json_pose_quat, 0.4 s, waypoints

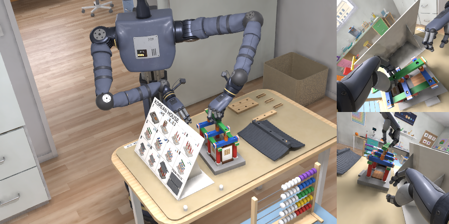R 329 170 119, 26 40 -88, 92 17 35, 31, tips 15 24 124, 24 70 126, 6 70 126, -10 40 66, -21 39 60. L 489 302 222, 0 -1 -100, -36 93 0, 13, tips 14 -33 124, 24 -61 125, 7 -62 125, -11 -43 56, -22 -42 51. Base. Camera 1990 133 1263, -84 -3 -55, 3 100 -9
{"right": {"position": [0.329, 0.170, 0.119], "rotation": [0.022, -0.598, -0.764, -0.243], "gripper": 0.031, "thumb": [0.015, 0.024, 0.124], "index": [0.024, 0.070, 0.126], "middle": [0.006, 0.070, 0.126], "ring": [-0.010, 0.040, 0.066], "little": [-0.021, 0.039, 0.060]}, "left": {"position": [0.489, 0.302, 0.222], "rotation": [0.003, 0.184, -0.983, 0.002], "gripper": 0.013, "thumb": [0.014, -0.033, 0.124], "index": [0.024, -0.061, 0.125], "middle": [0.007, -0.062, 0.125], "ring": [-0.011, -0.043, 0.056], "little": [-0.022, -0.042, 0.051]}, "base": [0.000, 0.000, 0.000]}

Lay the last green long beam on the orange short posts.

{"right": {"gripper": 0.032, "middle": [0.006, 0.070, 0.125], "little": [-0.022, 0.040, 0.059]}, "left": {"position": [0.489, 0.302, 0.218], "gripper": 0.000, "thumb": [0.016, -0.045, 0.121], "index": [0.023, -0.056, 0.123], "middle": [0.006, -0.056, 0.123], "ring": [-0.010, -0.043, 0.056], "little": [-0.021, -0.040, 0.052]}}
